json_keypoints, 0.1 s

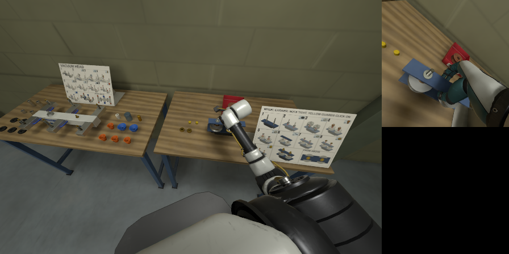R 473 -433 106, 0 0 -100, 87 -50 0, 35, tips 15 20 125, 24 71 125, 6 71 126, -10 43 56, -22 42 51. Base. Head -22 50. Camera 63 -34 692, 60 -24 -77, -37 -93 0
{"arm": {"points": [473.1, -434.0, 226.4, 449.2, -419.7, 106.4, 497.4, -447.2, 106.3], "thumb": [14.9, 20.3, 124.5], "index": [23.9, 70.8, 125.3], "middle": [6.4, 70.8, 126.1], "ring": [-10.2, 42.9, 56.0], "little": [-21.7, 41.7, 51.0]}, "base": [0.0, 0.0, 0.000], "head": [-0.384, 0.872]}

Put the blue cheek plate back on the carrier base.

{"arm": {"points": [473.1, -434.0, 225.9, 447.2, -418.4, 106.0, 499.0, -448.0, 105.8], "thumb": [14.9, 17.3, 124.5], "index": [23.9, 73.8, 125.3], "middle": [6.4, 73.8, 126.1], "ring": [-10.6, 42.4, 56.4], "little": [-20.9, 40.8, 51.9]}, "base": [0.1, 0.1, 0.000]}
